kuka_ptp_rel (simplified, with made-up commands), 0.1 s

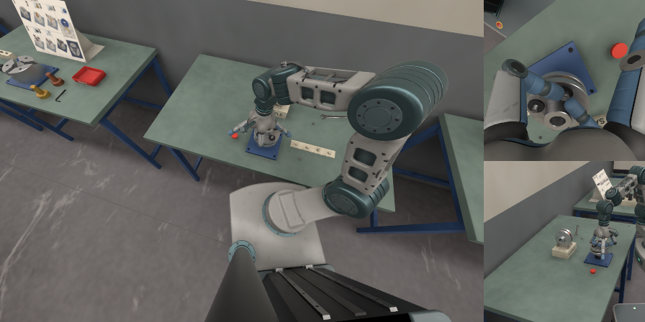R joints 82 -117 17 108 0 56 43, 383 48 94, 0 0 -100, 99 -13 0, 8, tips 0 -13 127, 124 0 138, 0 14 127, -124 0 138. Torso joints 584. Base. Camera -1 158 683, 42 -4 -91, -9 -100 0

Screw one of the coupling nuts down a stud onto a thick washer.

PTP_REL {A1 -1.45, A2 0.97, A3 -1.50, A4 1.06, A5 0.37, A6 0.09, A7 -11.48}
GRIP(6.7)
